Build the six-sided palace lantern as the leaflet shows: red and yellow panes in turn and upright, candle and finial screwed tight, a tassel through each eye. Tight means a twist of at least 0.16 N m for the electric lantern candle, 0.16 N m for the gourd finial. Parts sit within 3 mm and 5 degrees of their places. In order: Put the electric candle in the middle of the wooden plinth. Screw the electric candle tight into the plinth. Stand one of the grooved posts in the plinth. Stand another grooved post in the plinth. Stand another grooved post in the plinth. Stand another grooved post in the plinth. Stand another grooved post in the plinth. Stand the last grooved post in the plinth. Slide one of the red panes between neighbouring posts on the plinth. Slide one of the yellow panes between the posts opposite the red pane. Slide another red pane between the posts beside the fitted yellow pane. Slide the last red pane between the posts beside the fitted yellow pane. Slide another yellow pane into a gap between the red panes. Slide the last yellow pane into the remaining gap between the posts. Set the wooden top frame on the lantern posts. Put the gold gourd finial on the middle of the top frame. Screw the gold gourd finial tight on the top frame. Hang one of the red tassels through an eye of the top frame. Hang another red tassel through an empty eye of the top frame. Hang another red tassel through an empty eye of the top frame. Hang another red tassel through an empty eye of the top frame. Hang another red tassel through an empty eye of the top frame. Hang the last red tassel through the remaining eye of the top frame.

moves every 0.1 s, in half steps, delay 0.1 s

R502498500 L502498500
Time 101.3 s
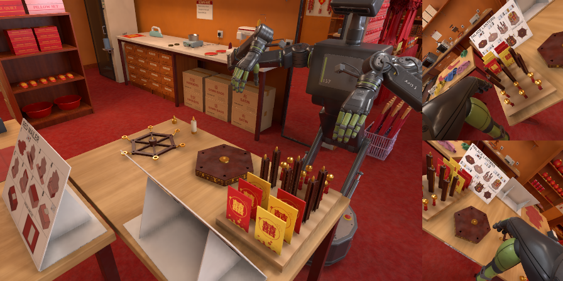C530 R542593516500600500431500427096t515488623i521606624m504606625r487607622l472604602e536586593 L610603435500600500568500573096t515512623i521394624m504394625r487393622l472396602e689592427

B503497500
B510490500
B519480500
B529470500
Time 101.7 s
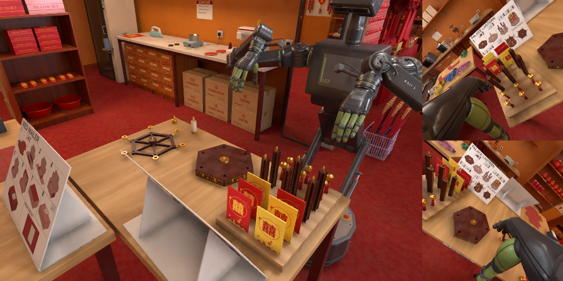C530 R538592515499600500432500427096t515488623i521606624m504606625r487607622l472604602e530586593 L606602435500600500568500573096t515512623i521394624m504394625r487393622l472396602e683592427

B536463499
B541457499
B543456499
L504498501 B543457500
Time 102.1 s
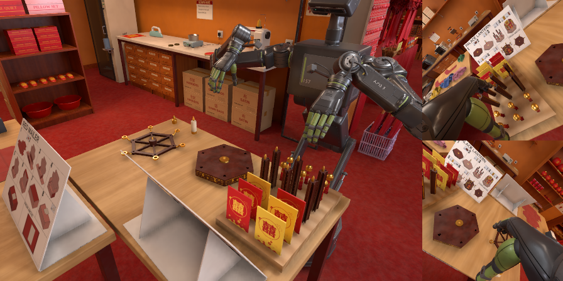C530 R515593516500600500431500427096t515488623i521606624m504606625r487607622l472604602e513586594 L583603435501600500568499573096t515512623i521394624m504394625r487393622l472396602e665592427

B540460500
B534464500
B526473500
B518482500
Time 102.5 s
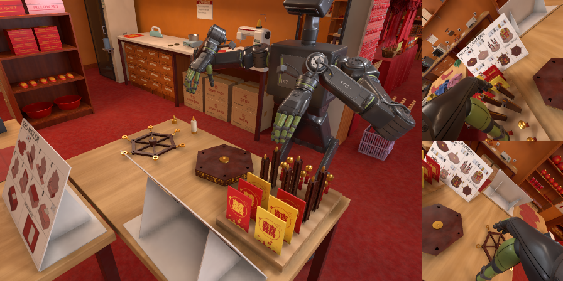C530 R491594515500600500431500427096t515488623i521606624m504606625r487607622l472604602e489586593 L560603435501600500568499573096t515512623i521394624m504394625r487393622l472396602e641592427

B508492500
hold
hold
hold
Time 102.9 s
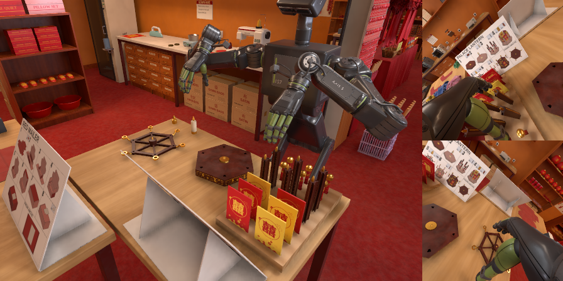C530 R489593515500600500431500427096t515488623i521606624m504606625r487607622l472604602e482586592 L557602434500600500568500573096t515512623i521394624m504394625r487393622l472396602e635592426

hold
hold
hold
hold
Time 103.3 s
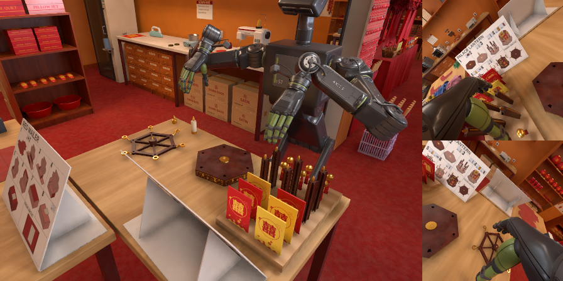C530 R487593515500600500431500427096t515488623i521606624m504606625r487607622l472604602e482586593 L556603434501600500568499573096t515512623i521394624m504394625r487393622l472396602e634592427

hold
hold
hold
R502500500
R507502497499498496500
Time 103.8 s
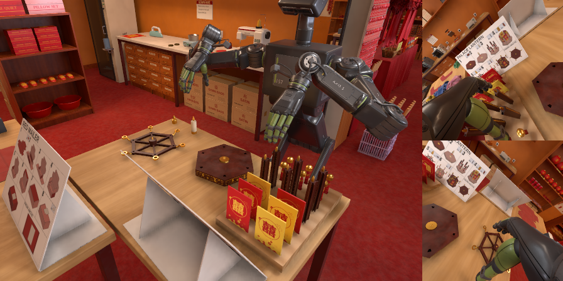C530 R488593515500600500431500427096t515488623i521606624m504606625r487607622l472604602e482586593 L556603434500600500568499573096t515512623i521394624m504394625r487393622l472396602e634592427

R514506493498496491500
R520510490496496487500e502500502
R529512485495494483500e501498506
R536514485494492478500e501504506
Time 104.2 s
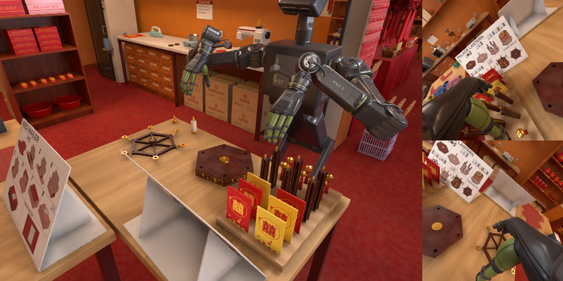C530 R490595514506600499433503426096t515488623i521606624m504606625r487607622l472604602e482587593 L556603434500600500568499573096t515512623i521394624m504394625r487393622l472396602e634592427

R544518482493492472500e501508504
R551520480493494466500e502508509
R557516479490494459500e504506511
R564514478489496453500e504508511
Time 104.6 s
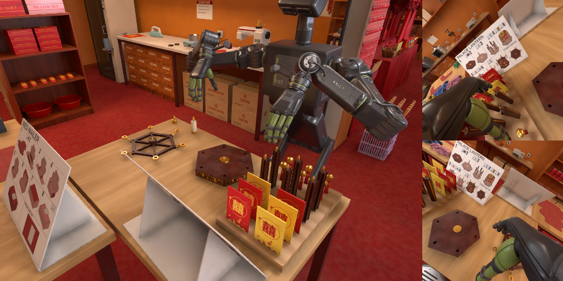C530 R501599509530595494440514422096t515488623i521606624m504606625r487607622l472604602e483588595 L556602434500600500568499573096t515512623i521394624m504394625r487393622l472396602e634591427

R572508478490498447500e503510507
R574500478490500439500e505510507
R574490478491504433500e505512515
R570480477492508425500e505508515
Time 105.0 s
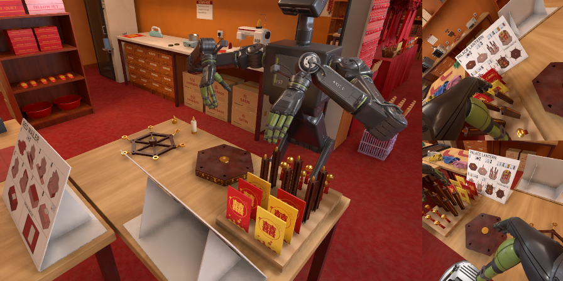C530 R516600504560579489448528419096t515488623i521606624m504606625r487607622l472604602e483590596 L556603434500600500568499573096t515512623i521394624m504394625r487393622l472396602e634592427

R562470478496514420500e506506513
R548460475499520414500e506514520
R531450469500526408500e507510516
R507448465503532405500e507508516
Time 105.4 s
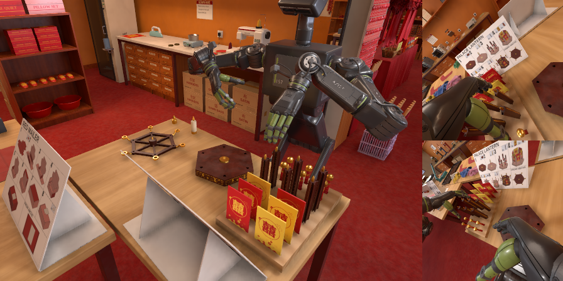C530 R531591497594524477467554423096t515488623i521606624m504606625r487607622l472604602e485592600 L556602434500600500568499573096t515512623i521394624m504394625r487393622l472396602e634592427

R481448462507536402500e507510518
R456450457510540398500e507512514
R434454454512544396500e506510511
R419462457512544400500e505510505
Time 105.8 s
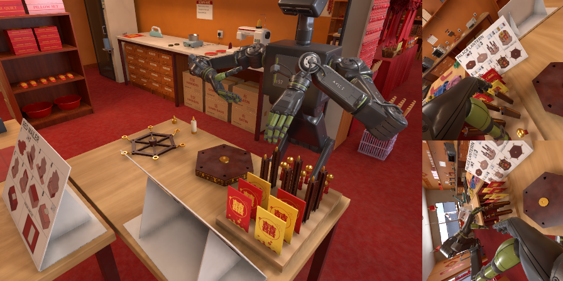C530 R524578487577459451495573432096t515488623i521606624m504606625r487607622l472604602e486594603 L556602434500600500568499573096t515512623i521394624m504394625r487393622l472396602e634592427

R410466460511544402500e502510498
R408474461510542406500e500510490
R407488465510540408500e499512485
R408508471514538409500
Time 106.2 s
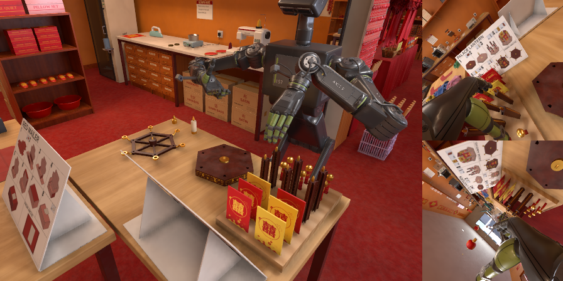C530 R502571478516429431527570434096t515488623i521606624m504606625r487607622l472604602e486596602 L556603434500600500568499573096t515512623i521394624m504394625r487393622l472396602e634592427

R411532478520538410500
R417548488525536413500e498506487
R422556501526534420500e500504492
R425558518527534426500e500498500
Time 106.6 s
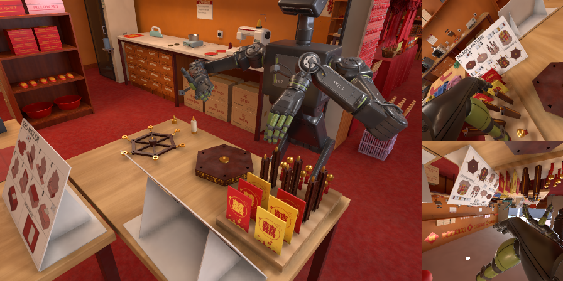C530 R480580474454452426551554433096t515488623i521606624m504606625r487607622l472604602e486598600 L556603434500600500568499573096t515512623i521394624m504394625r487393622l472396602e634592427

R426550534526534432500e499490506
R432538546525532436500e500488512
R444532554525528438500e501488515
R460526557522524441500e501484515
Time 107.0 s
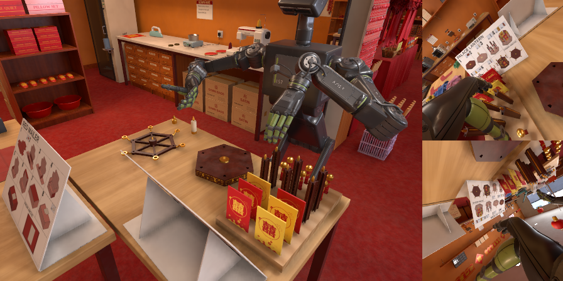C530 R463592482423497436558540429096t515488623i521606624m504606625r487607622l472604602e486595603 L556603434500600500568499573096t515512623i521394624m504394625r487393622l472396602e634592427

R476524558521520443500e501486515
R491518557521516445500e501486515
R507514556519512447500e503486517
R518506554518508449500e503486517
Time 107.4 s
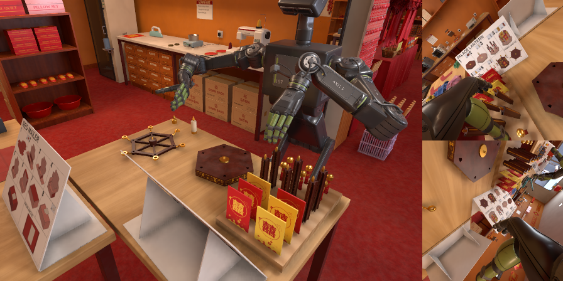C530 R458599495423539450561526426096t515488623i521606624m504606625r487607622l472604602e487592607 L556603434500600500568499573096t515512623i521394624m504394625r487393622l472396602e634592427

R526502554518504451500e503486517
R532498555517502454500e503486515
R535496558517502456500e505486517
R535496562519502457500
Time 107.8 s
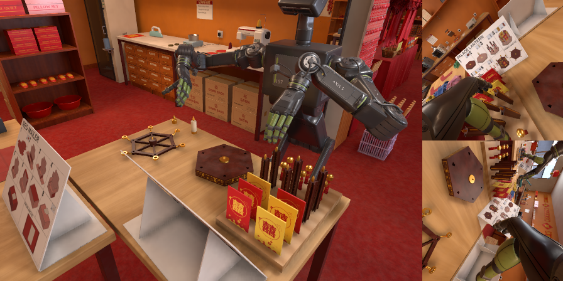C530 R465601507441569459566513426096t515488623i521606624m504606625r487607622l472604602e488589611 L556603434500600500568499573096t515512623i521394624m504394625r487393622l472396602e634592427

R531496567521504457500
R528496573523508458500
R526498576522512460500
R521496578524514462500
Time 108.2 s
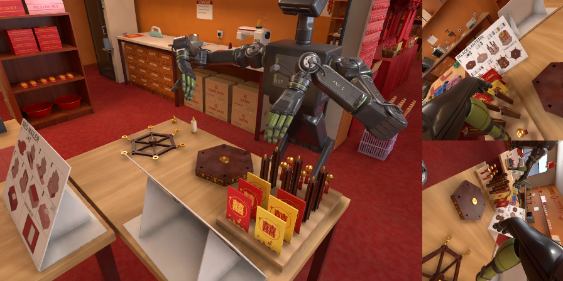C530 R472602522465590473566503425096t515488623i521606624m504606625r487607622l472604602e491584618 L556603434500600500568499573096t515512623i521394624m504394625r487393622l472396602e634592427

R520494573523514464500
R519492567521514467500
R519490559518512473500
R519488551516510479500
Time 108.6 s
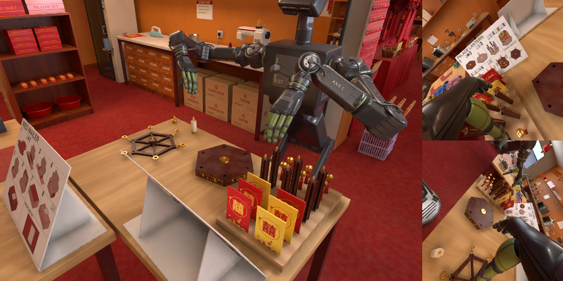C530 R477601538487599490558500418096t515488623i521606624m504606625r487607622l472604602e494579625 L556603435500600500568499573096t515512623i521394624m504394625r487393622l472396602e634592427

R517488540514508482500
R513490529509506485500
R508492520506504491500
R506494511503502495500
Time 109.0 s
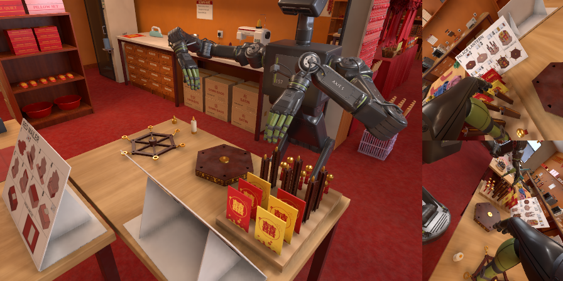C530 R480599547499600499553500415096t515488623i521606624m504606625r487607622l472604602e496576628 L556603435500600500568499573096t515512623i521394624m504394625r487393622l472396602e634592427

R505496503502502498500
hold
hold
hold
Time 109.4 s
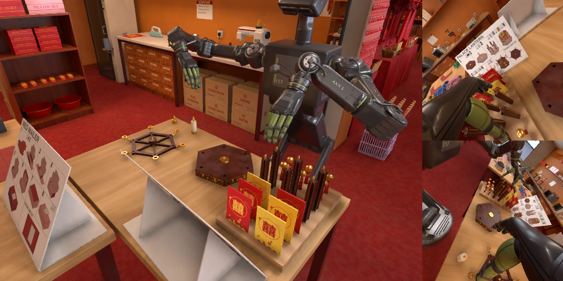C530 R480599547500600500552500415096t515488623i521606624m504606625r487607622l472604602e496576628 L556603435500600500568499573096t515512623i521394624m504394625r487393622l472396602e634592427

hold
hold
R506496501
hold
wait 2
